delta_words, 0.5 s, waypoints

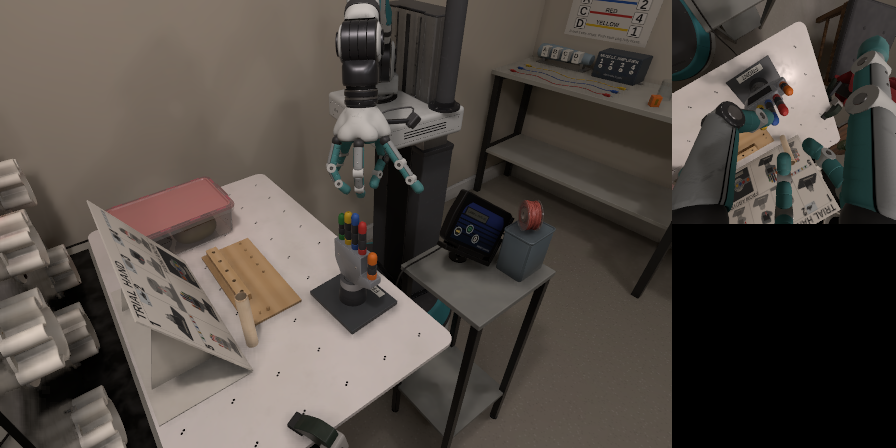R 36 418 681, 1 97 -25, -71 -17 -68, 46, tips 0 -32 147, 105 -34 136, 18 25 146, -18 25 146, -109 -35 132. Base. Camera 743, -2 60 80, 100 3 0

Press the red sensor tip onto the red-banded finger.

R right 6 up 20 away 55 tipnear 10 tipleft 1 open 42t500478500i506497494m513519500r487519500l496499496 B500500500
